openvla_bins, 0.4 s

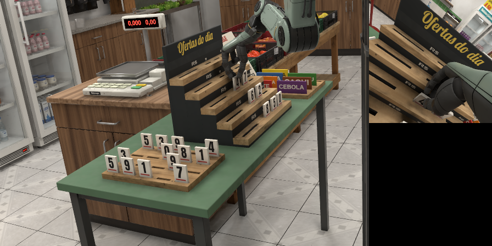R 191 -184 1788, 8 94 34, -84 -12 53, 10, tips 19 40 149, 31 69 150, 8 69 149, -13 51 67. Base. Camera 1391, -13 -94 -32

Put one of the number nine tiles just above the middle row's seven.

127 117 124 128 128 128 24 128 128 128 128 129 128 128 129 128 128 126 134 128 128 128
